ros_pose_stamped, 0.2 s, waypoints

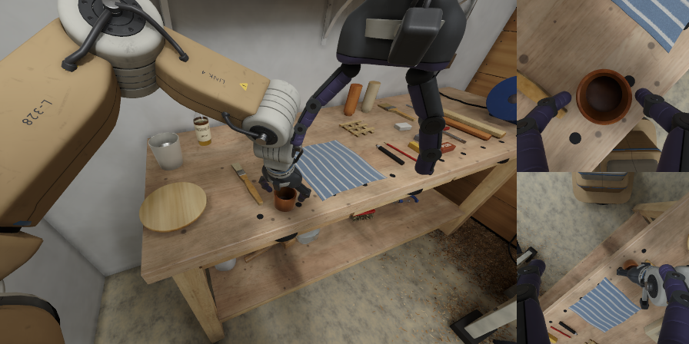R 347 14 319, 0 0 -100, 0 100 0, 126, tips 0 -74 146, 0 74 147. L 497 134 50, 41 0 -91, 1 -100 1, 73, tips 0 45 146, 0 -44 147. Camera 101 36 460, 70 31 -64, 41 -91 0
right_pose: {position: {x: 0.3466, y: 0.0141, z: 0.3185}, orientation: {x: 0.000, y: -1.000, z: 0.001, w: 0.001}}
right_gripper: {position: 0.1261}
right_thumb: {thumb_x: 0.0000, thumb_y: -0.0744, thumb_z: 0.1461}
right_index: {index_x: 0.0000, index_y: 0.0736, index_z: 0.1467}
left_pose: {position: {x: 0.4973, y: 0.1341, z: 0.0503}, orientation: {x: 0.978, y: 0.004, z: 0.208, w: 0.002}}
left_gripper: {position: 0.0731}
left_thumb: {thumb_x: 0.0000, thumb_y: 0.0452, thumb_z: 0.1460}
left_index: {index_x: 0.0000, index_y: -0.0445, index_z: 0.1468}

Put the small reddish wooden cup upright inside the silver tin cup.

right_pose: {position: {x: 0.3465, y: 0.0140, z: 0.3186}, orientation: {x: 0.000, y: -1.000, z: 0.001, w: 0.001}}
left_pose: {position: {x: 0.4976, y: 0.1341, z: 0.0504}, orientation: {x: 0.978, y: 0.004, z: 0.208, w: 0.002}}
left_gripper: {position: 0.0631}
left_thumb: {thumb_x: 0.0000, thumb_y: 0.0403, thumb_z: 0.1461}
left_index: {index_x: 0.0000, index_y: -0.0395, index_z: 0.1468}
